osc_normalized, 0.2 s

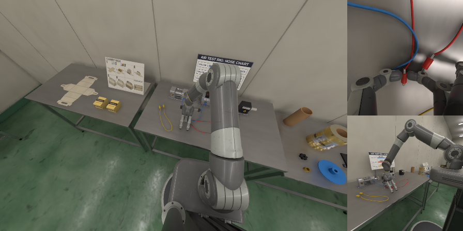R 594 164 3, 0 0 -100, -100 5 0, 8, tips 0 -19 157, 30 122 159, 0 13 159, -30 124 158. Base. Camera 10 170 889, 55 11 -83, 19 -98 0

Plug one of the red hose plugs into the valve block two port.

[-0.009, 0.003, 0.017, 0.000, 0.000, 0.000, 1.00, 0.000, 0.045, -0.030, 0.000, -0.026, 0.017, 0.000, -0.060, -0.056, 0.000, -0.031, 0.021, 0.000, 0.000, 0.000]
